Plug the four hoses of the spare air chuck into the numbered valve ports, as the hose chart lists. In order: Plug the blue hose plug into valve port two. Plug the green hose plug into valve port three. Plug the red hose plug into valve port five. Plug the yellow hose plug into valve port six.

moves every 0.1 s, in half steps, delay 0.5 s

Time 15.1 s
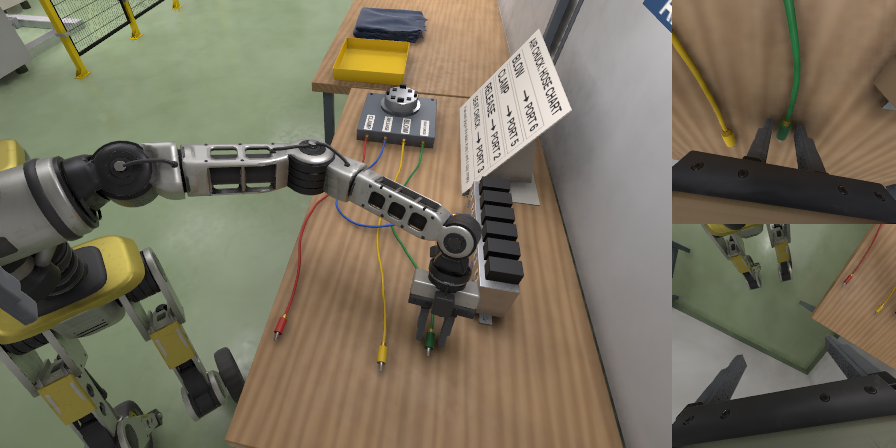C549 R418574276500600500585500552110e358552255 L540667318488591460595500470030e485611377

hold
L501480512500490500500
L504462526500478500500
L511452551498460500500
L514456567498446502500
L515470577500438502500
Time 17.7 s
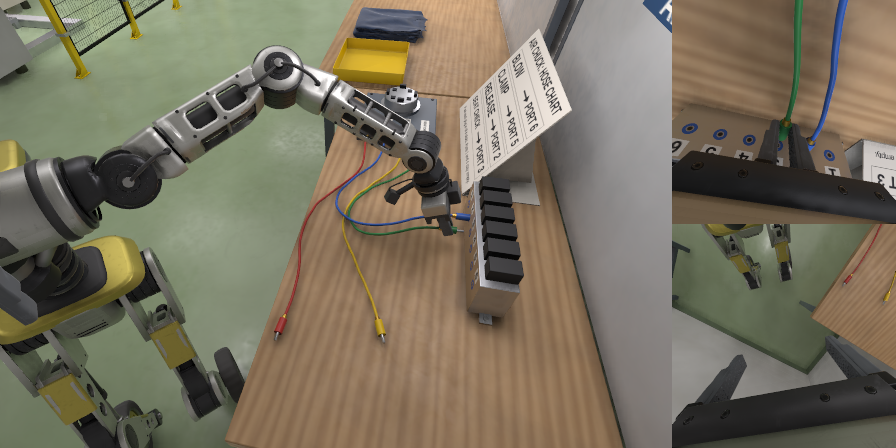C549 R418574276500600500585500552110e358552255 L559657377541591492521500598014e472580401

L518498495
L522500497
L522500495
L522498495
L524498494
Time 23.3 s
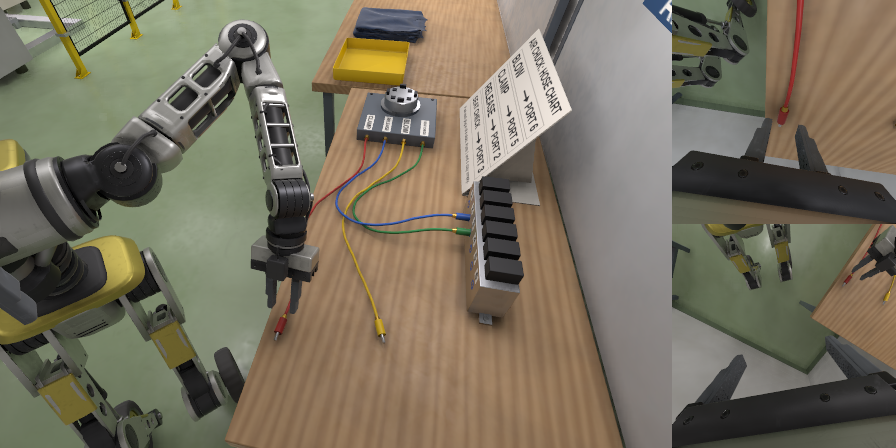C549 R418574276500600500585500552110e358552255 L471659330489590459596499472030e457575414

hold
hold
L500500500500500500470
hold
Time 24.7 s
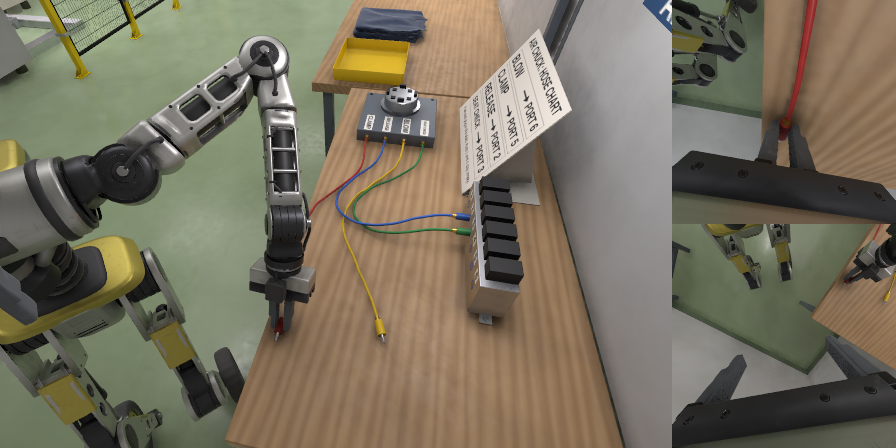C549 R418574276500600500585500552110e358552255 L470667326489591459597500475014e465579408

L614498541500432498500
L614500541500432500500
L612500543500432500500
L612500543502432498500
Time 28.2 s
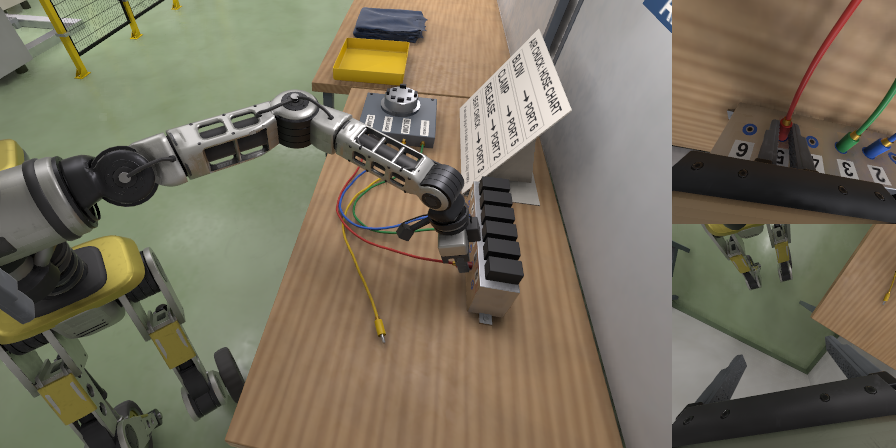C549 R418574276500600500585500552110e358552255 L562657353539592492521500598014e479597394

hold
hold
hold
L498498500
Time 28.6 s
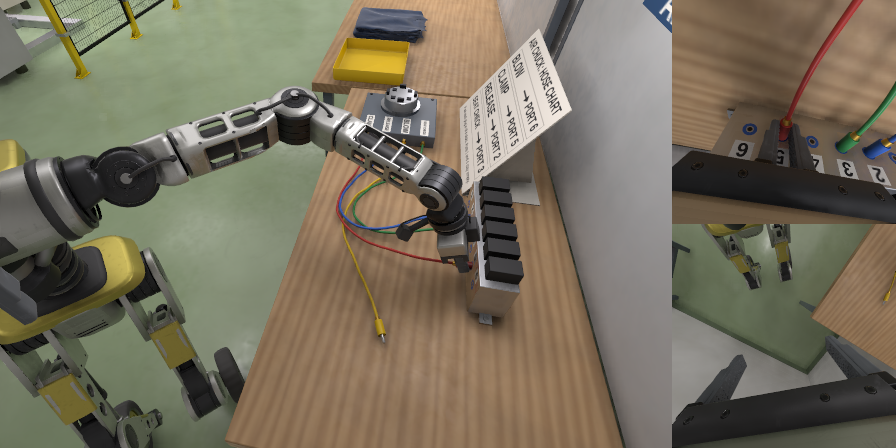C549 R418574276500600500585500552110e358552255 L562657353541591491521500598014e479595395

L500498500500500502514
L500498500500500502510
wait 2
L498498500
L490482501
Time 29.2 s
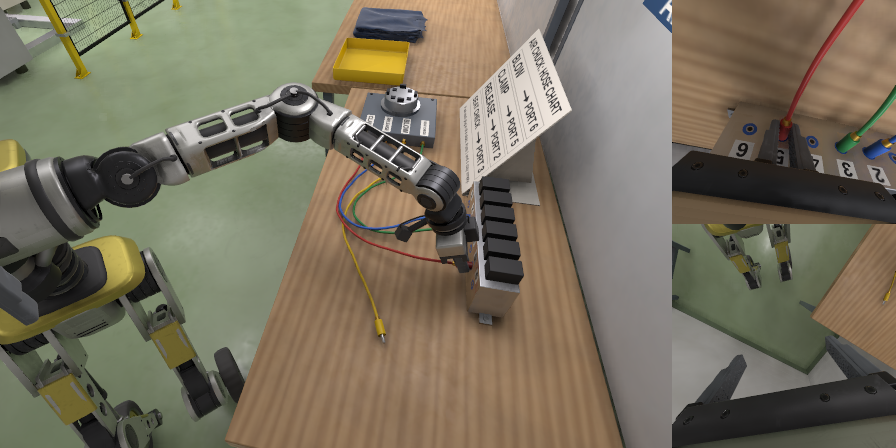C549 R418574276500600500585500552110e358552255 L562657353542590491521500598014e479594395

L478466503500504500504
L458456493500518498500
L439458482500536500500
L428476469500550500500
L424496461500560500503
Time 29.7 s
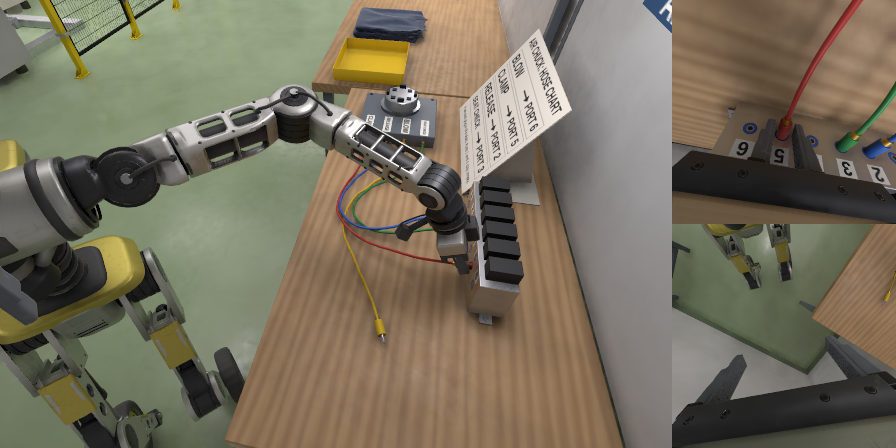C549 R418574276500600500585500552110e358552255 L562657353541591491521500598024e479594395

L424506459500564502500
L424508459500564502500
L424508459498564500500
L426508461500564500500
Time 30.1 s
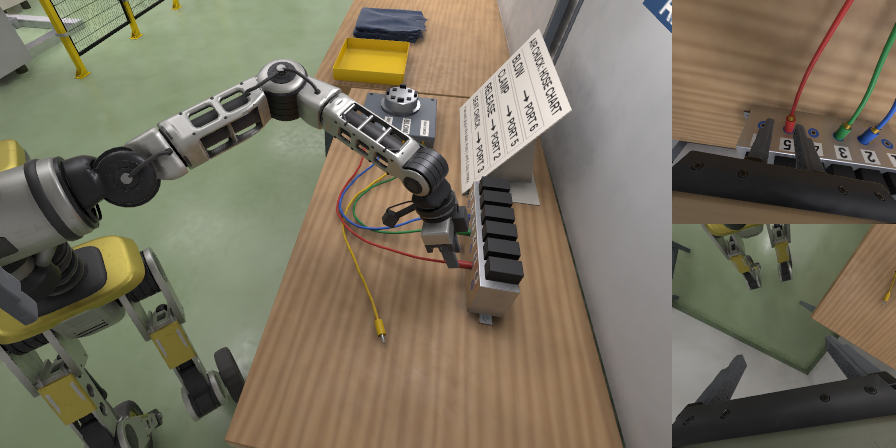C549 R418574276500600500585500552110e358552255 L553648352540591486534500594028e474584400

L426508463500562500500
L430510466500558502505
L450518469500544502500
L470528472500528500500
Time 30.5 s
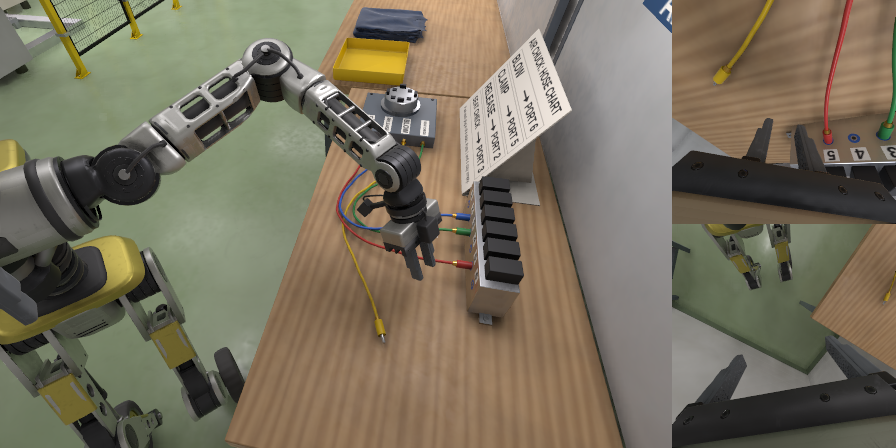C549 R418574276500600500585500552110e358552255 L536649343529591469573500569031e468579405

L485528481500514500497
L497520490
L502510496
hold
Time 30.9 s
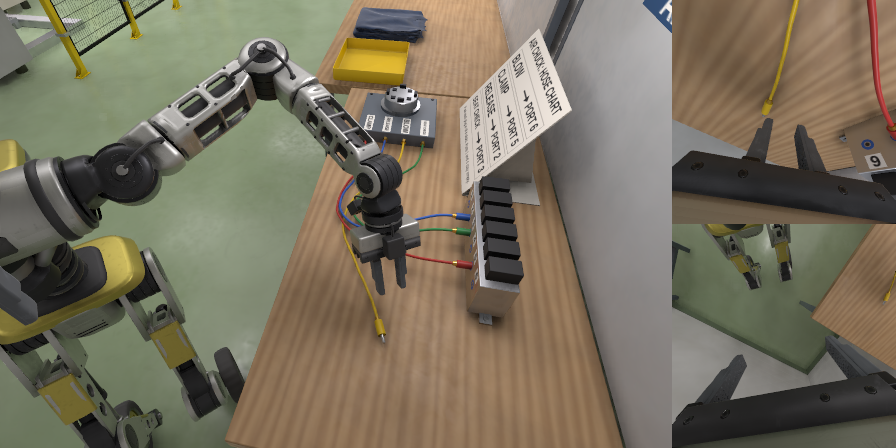C549 R418574276500600500585500552110e358552255 L520650335512591459596500528031e466580408

hold
hold
hold
L501516490500498500497
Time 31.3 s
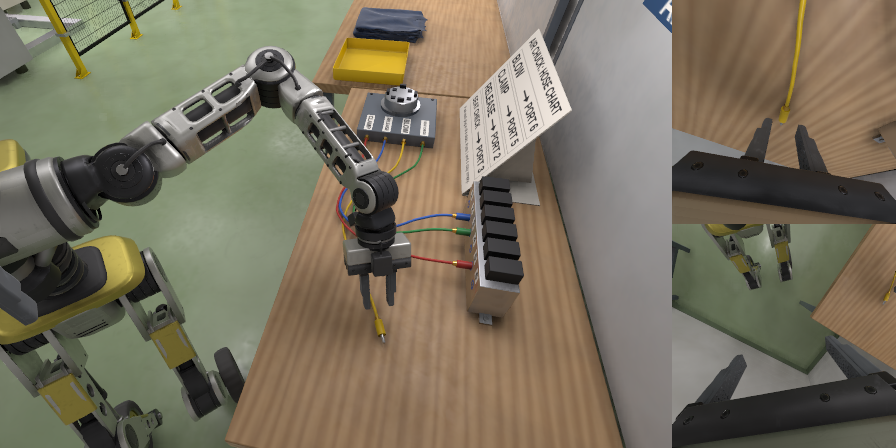C549 R418574276500600500585500552110e358552255 L516656330506591458599500515033e469583406

L503534482500496500500
L503544478
L503544480500498500500
L503534486
L502520492
L502510496
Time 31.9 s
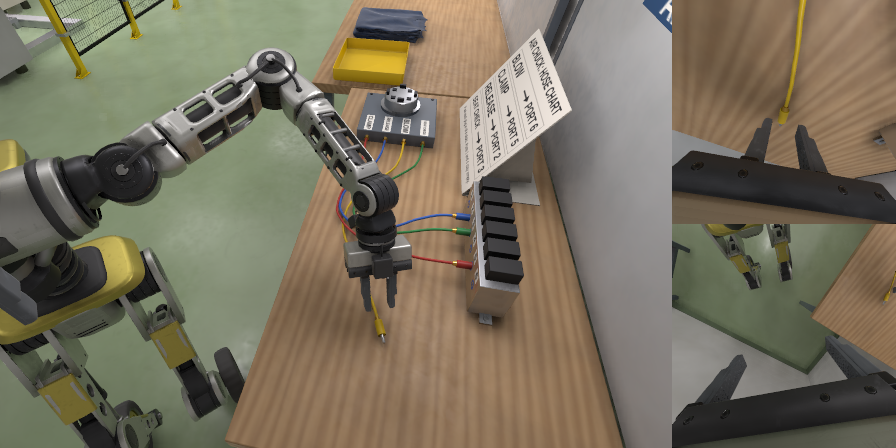C549 R418574276500600500585500552110e358552255 L517657329507590458599500516032e470584405

hold
hold
L500498500500500500470
hold
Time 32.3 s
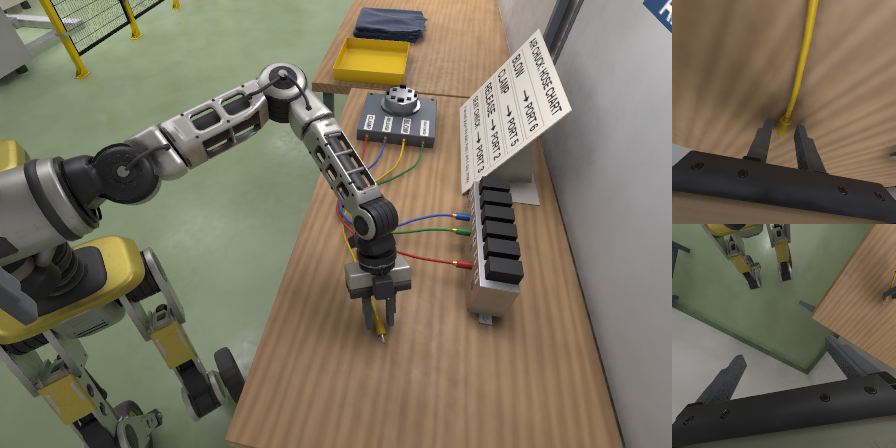C549 R418574276500600500585500552110e358552255 L517666325507591458598500518030e474588402

hold
hold
hold
hold
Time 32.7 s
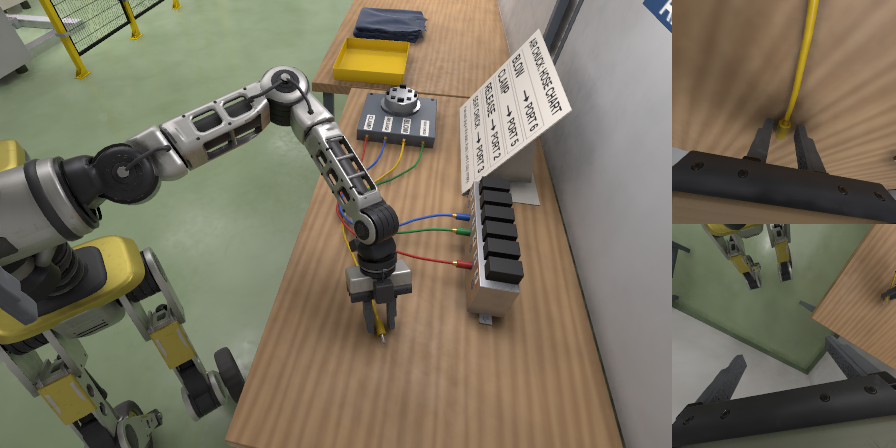C549 R418574276500600500585500552110e358552255 L518668325507591458598500518030e474589401

L506478504500492500500
L515456513500480500500
L531450524500460500500
L544456533500444500500
L552472539500436500500
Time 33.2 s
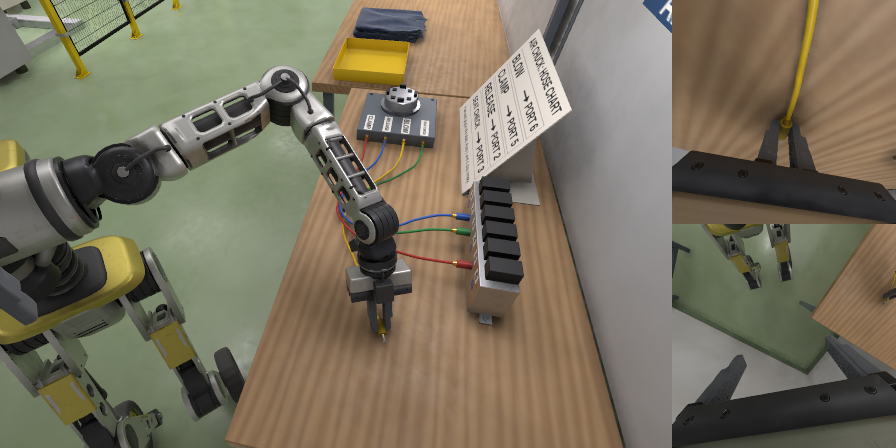C549 R418574276500600500585500552110e358552255 L518667325507591458598500518014e474589401

L556490542502432500500
L556496542500430500500
L553498543500430500500
L553498543500432498500
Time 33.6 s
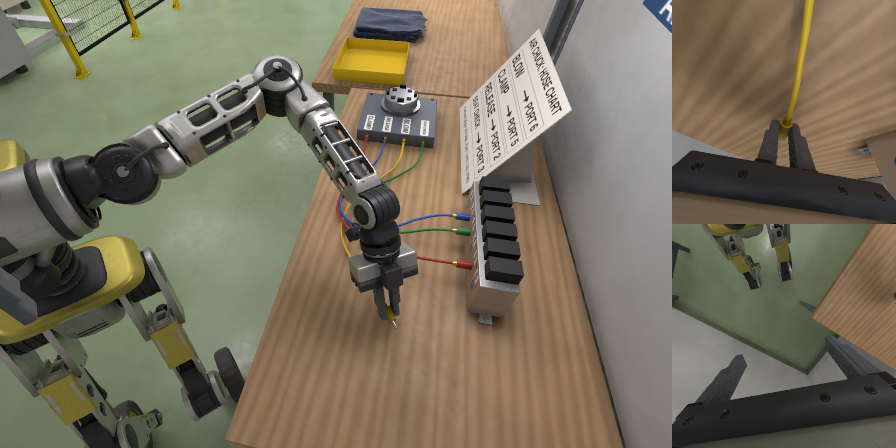C549 R418574276500600500585500552110e358552255 L522659328516591461592500539014e472585403

L554500537500436500500
L559502524500454500500
L560504508500472500500
L546504499
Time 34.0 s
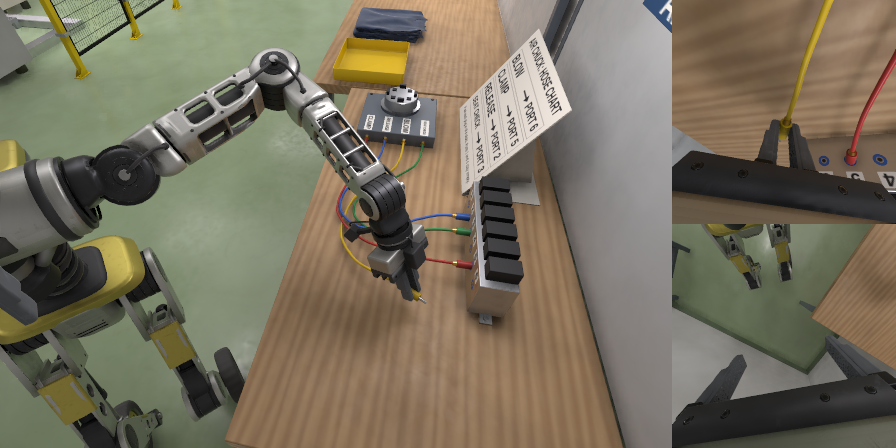C549 R418574276500600500585500552110e358552255 L534656338533591474561500580014e471582403

L528502496500496498500
L512500497
L504500498500500500500
hold
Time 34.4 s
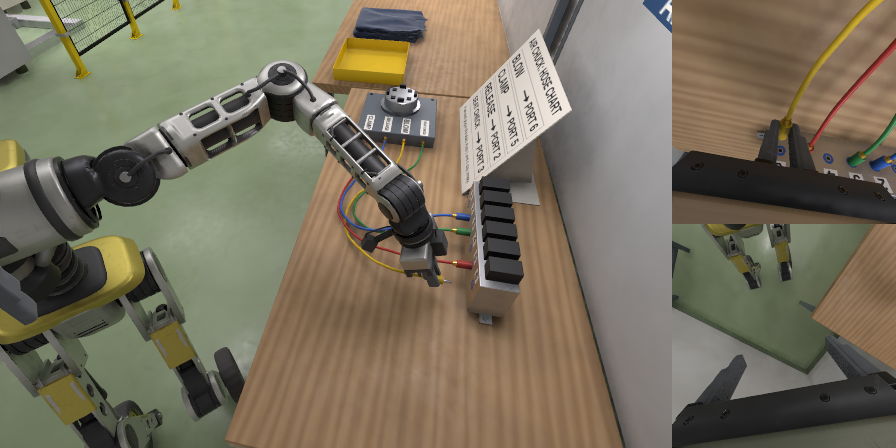C549 R418574276500600500585500552110e358552255 L547656345541591490524500597014e474586400

hold
L506502496
L512504495
L518502495
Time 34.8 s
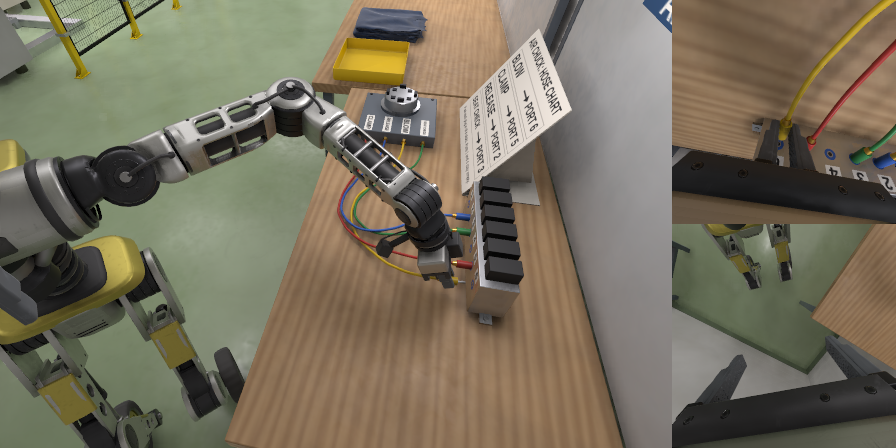C549 R418574276500600500585500552110e358552255 L552657344542591491521500598014e478592397

L520500495
L522498495
L522500495
L524500495
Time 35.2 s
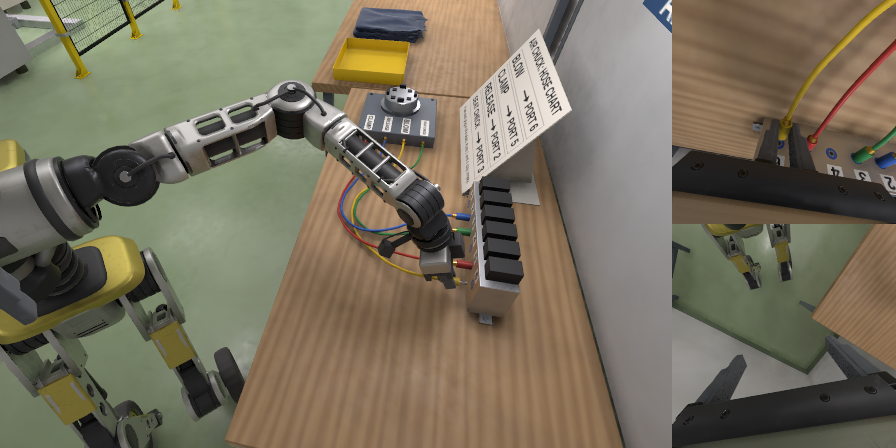C549 R418574276500600500585500552110e358552255 L553657343541591491521500598014e478593396

L524502495
L526502496
L522502495
hold
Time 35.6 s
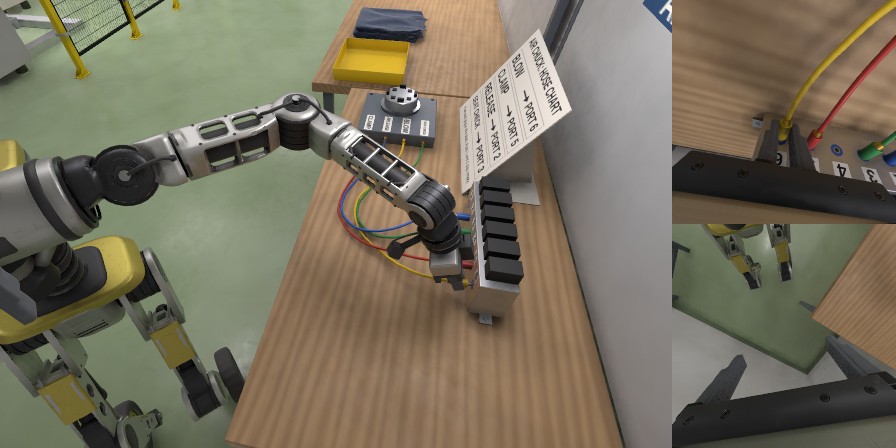C549 R418574276500600500585500552110e358552255 L557657343541591491521500598014e480598393

hold
L512500499
L504500500
L500500500
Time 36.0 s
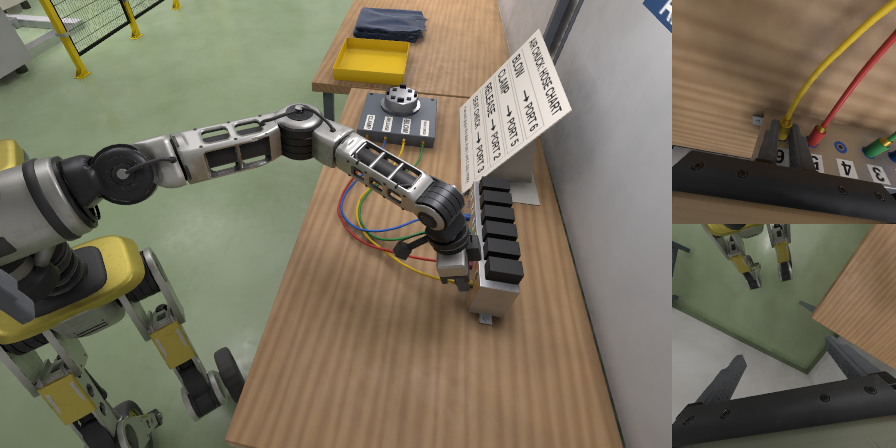C549 R417574276500600500585500552110e358552255 L559657342539592492521500598014e481601390

L498500500
L498500500
hold
hold
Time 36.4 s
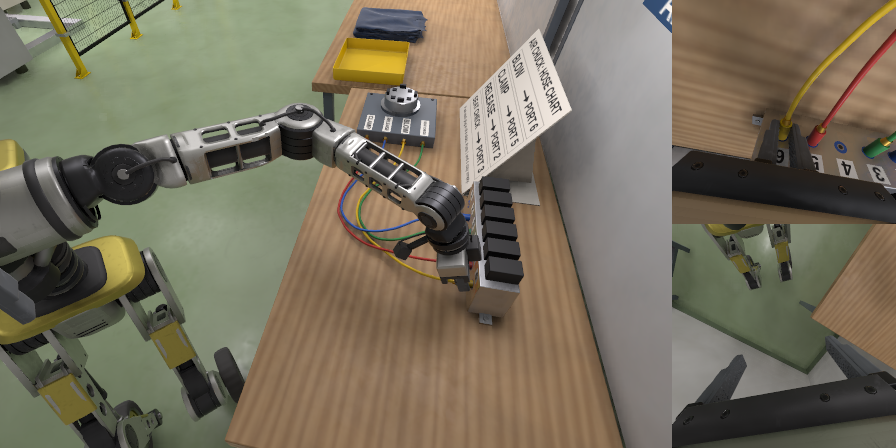C549 R418574276500600500585500552110e358552255 L559657342540591492521500598015e481601390

L498500500500500500515
L496500500500500500509
hold
L500500502
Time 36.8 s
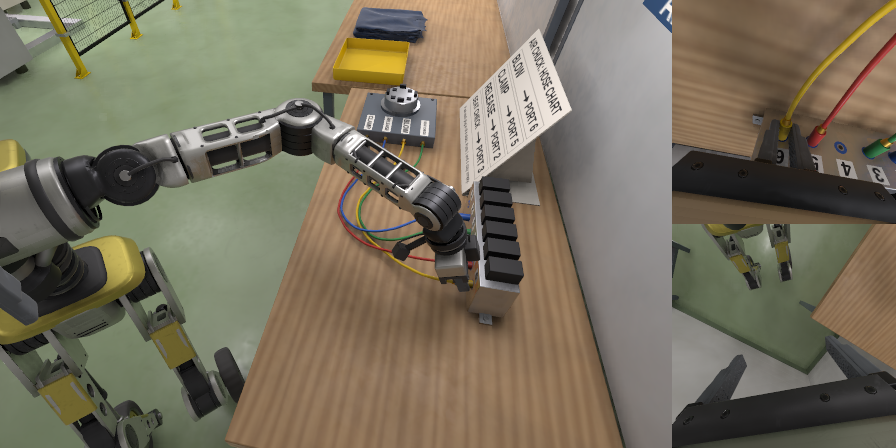C549 R418574276500600500585500552110e358552255 L559657342541591491521500598015e481599392

L496492502
L488474503
L474450506500500500511
L457428509
L441422512500500500515
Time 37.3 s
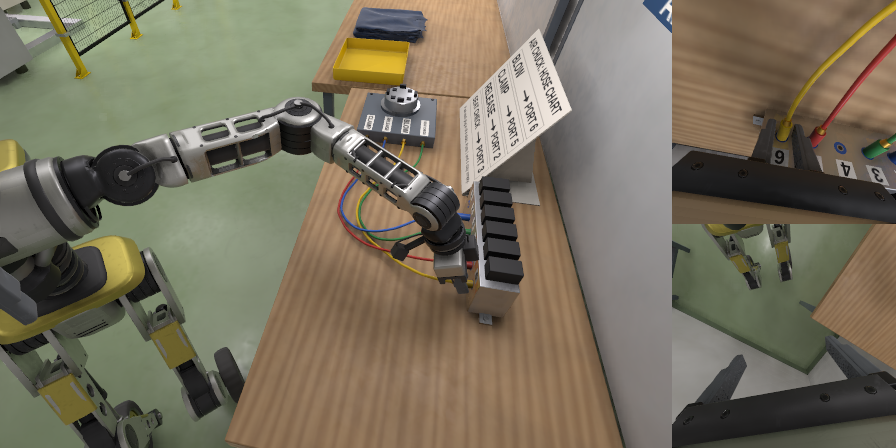C549 R418574276500600500585500552110e358552255 L559657342541591491521500598024e480599392

L431426516e459440544
L435440514500500500508
L449456513
L465472508500500502503
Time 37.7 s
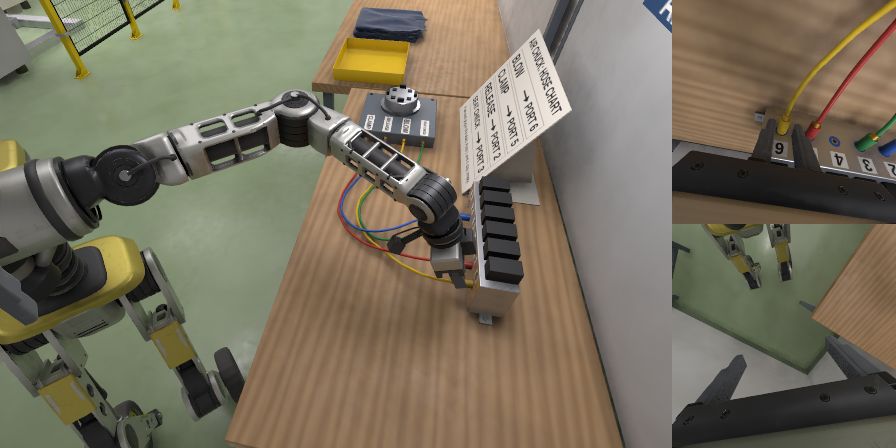C549 R418574276500600500585500552110e358552255 L556651343541591491521500598034e479595395

L480482505
L488490501
hold
hold
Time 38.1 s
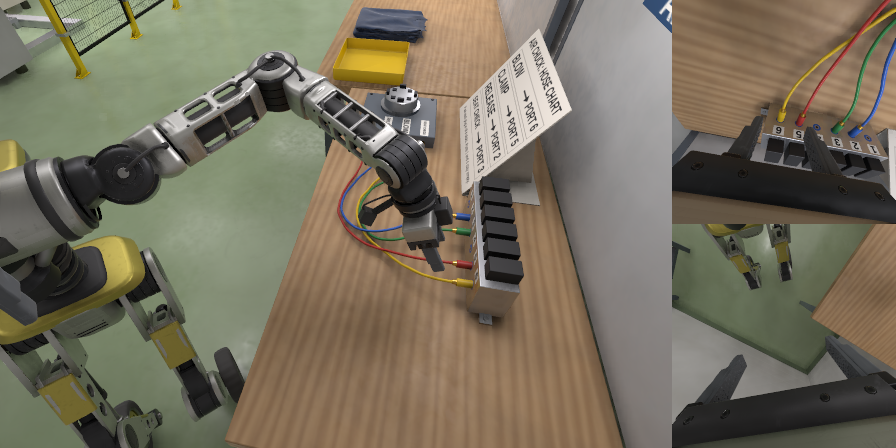C549 R418574276500600500585500552110e358552255 L542636346542590491521500598057e470582404

hold
hold
hold
hold
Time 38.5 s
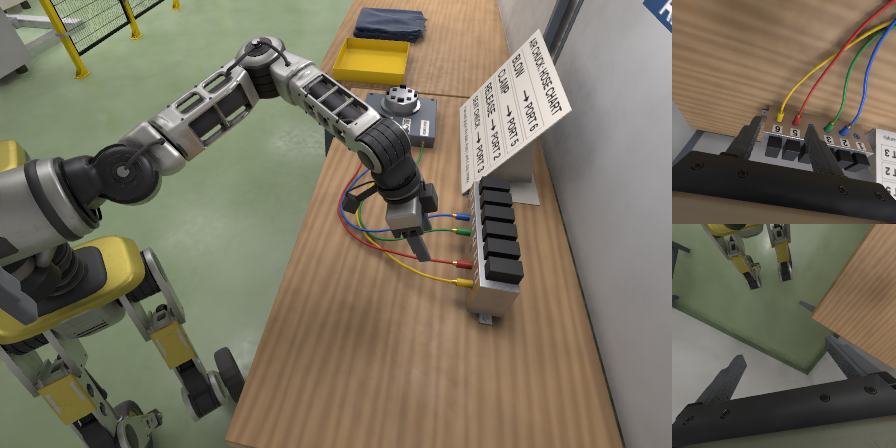C549 R418574276500600500585500552110e358552255 L537631347542590491521500598060e467578407

hold
hold
hold
hold
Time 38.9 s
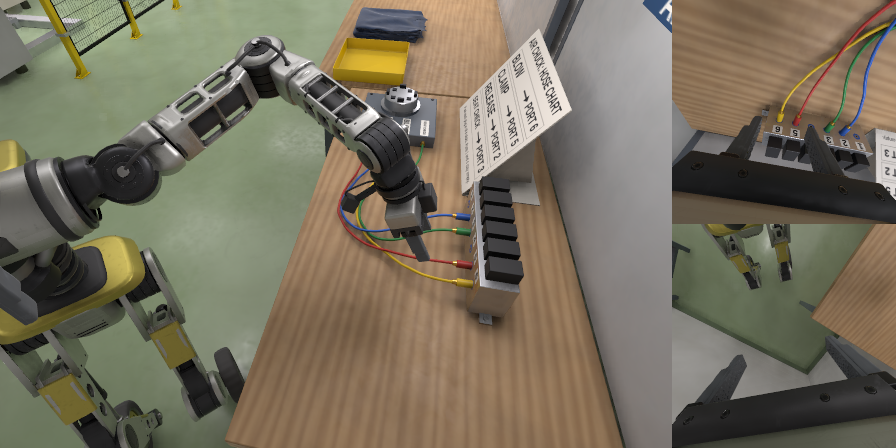C549 R418574276500600500585500552110e358552255 L537631347542591491521500598060e467578407

hold
hold
hold
hold
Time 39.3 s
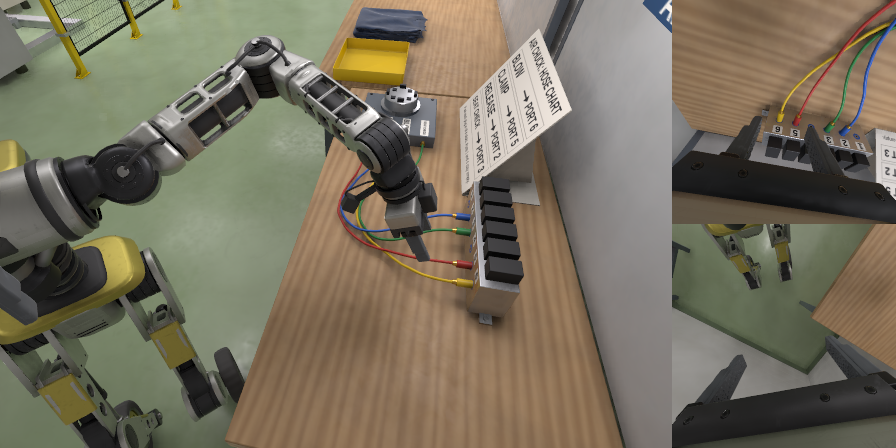C549 R418574276500600500585500552110e358552255 L537631347542591491521500598060e467578407

done
